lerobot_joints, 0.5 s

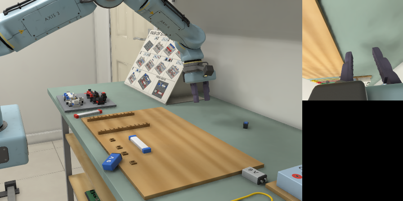R joints 13 57 20 70 -56 69 -98, 707 -84 74, 3 -26 -97, 99 13 0, 36. Torso joints 526. Base. Camera 154 -877 333, 42 87 -27, 90 -44 0
{"j1.pos": 13.1, "j2.pos": 57.0, "j3.pos": 19.8, "j4.pos": 69.8, "j5.pos": -56.2, "j6.pos": 68.6, "j7.pos": -97.5, "grip.pos": 50, "t1.pos": 526.0, "forward.pos": 0.0, "left.pos": 0.0, "turn_left.pos": 0.0}

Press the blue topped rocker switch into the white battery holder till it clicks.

{"j1.pos": 19.9, "j2.pos": 67.3, "j3.pos": 23.0, "j4.pos": 49.3, "j5.pos": -59.9, "j6.pos": 66.5, "j7.pos": -135.6, "grip.pos": 50, "t1.pos": 526.0, "forward.pos": 0.0, "left.pos": 0.0, "turn_left.pos": 0.0}
